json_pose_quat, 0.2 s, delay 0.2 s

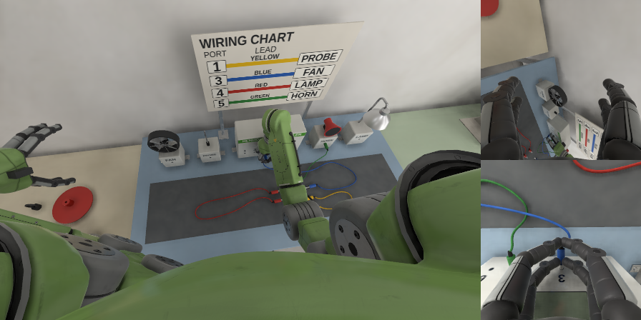R 453 -180 56, 2 0 -100, -1 100 0, 0, tips 19 -4 147, 18 6 147, -18 9 146, -18 -8 146. L 393 439 350, 70 -11 -70, 69 -15 71, 126, tips 18 74 147, 18 -74 147, -18 -74 147, -18 74 147. Base. Head -9 63. Camera 90 -8 778, 45 -7 -89, -15 -99 0
{"right": {"position": [0.453, -0.180, 0.056], "rotation": [0.008, -0.003, 1.000, 0.000], "gripper": 0.000, "thumb": [0.019, -0.004, 0.147], "index": [0.018, 0.006, 0.147], "middle": [-0.018, 0.009, 0.146], "ring": [-0.018, -0.008, 0.146]}, "left": {"position": [0.393, 0.439, 0.350], "rotation": [0.288, 0.713, 0.587, 0.255], "gripper": 0.126, "thumb": [0.018, 0.074, 0.147], "index": [0.018, -0.074, 0.147], "middle": [-0.018, -0.074, 0.147], "ring": [-0.018, 0.074, 0.147]}, "base": [0.000, 0.000, 0.000], "head": [-0.149, 1.099]}

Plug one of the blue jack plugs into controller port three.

{"right": {"position": [0.447, -0.180, 0.054], "rotation": [0.007, -0.004, 1.000, 0.000], "gripper": 0.023, "thumb": [0.019, -0.020, 0.147], "index": [0.018, 0.019, 0.146], "middle": [-0.018, 0.023, 0.147], "ring": [-0.018, -0.023, 0.147]}, "left": {"position": [0.397, 0.439, 0.348], "rotation": [0.287, 0.713, 0.587, 0.254]}}
